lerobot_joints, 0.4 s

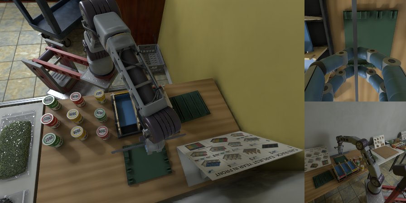R joints 39 33 71 0 76 16, 814 -403 975, 0 0 -100, 57 -82 0, 0, tips 18 -7 146, 18 8 146, -18 8 146, -18 -7 146. Torso joints 261. Base. Camera 791 -529 1561, -6 47 -88, 93 34 12
{"j1.pos": 39.2, "j2.pos": 32.9, "j3.pos": 70.8, "j4.pos": 0.2, "j5.pos": 76.3, "j6.pos": 15.9, "grip.pos": 0, "thumb_x.pos": 18.4, "thumb_y.pos": -6.8, "thumb_z.pos": 145.7, "index_x.pos": 18.4, "index_y.pos": 8.4, "index_z.pos": 146.2, "middle_x.pos": -18.4, "middle_y.pos": 8.5, "middle_z.pos": 146.0, "ring_x.pos": -18.4, "ring_y.pos": -6.8, "ring_z.pos": 146.2, "t1.pos": 261.3, "forward.pos": 0.0, "left.pos": 0.0, "turn_left.pos": 0.0}

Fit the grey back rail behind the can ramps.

{"j1.pos": 34.7, "j2.pos": 21.0, "j3.pos": 90.0, "j4.pos": 0.3, "j5.pos": 69.4, "j6.pos": 19.4, "grip.pos": 0, "thumb_x.pos": 18.4, "thumb_y.pos": 17.6, "thumb_z.pos": 130.2, "index_x.pos": 18.4, "index_y.pos": -29.0, "index_z.pos": 119.9, "middle_x.pos": -18.4, "middle_y.pos": -27.9, "middle_z.pos": 120.7, "ring_x.pos": -18.4, "ring_y.pos": 29.1, "ring_z.pos": 120.3, "t1.pos": 261.2, "forward.pos": 0.0, "left.pos": 0.0, "turn_left.pos": 0.0}
